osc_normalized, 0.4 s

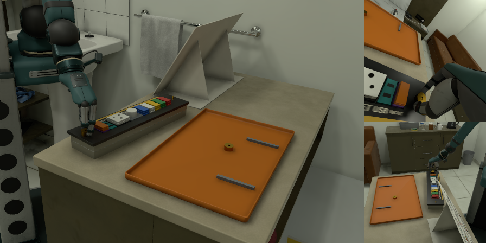R 87 -469 65, 0 -2 -100, 3 -100 2, 13, tips 16 27 124, 16 65 125, 7 45 70. Base. Camera -97 -1274 475, 44 79 -43, 89 -46 6

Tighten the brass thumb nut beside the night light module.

[0.000, 0.000, 0.000, 0.000, 0.000, 0.000, 0.80, -0.109, 0.035, 0.001, 0.097, -0.033, 0.000, 0.000, 0.000, 0.000, 0.000, 0.000, 0.000]
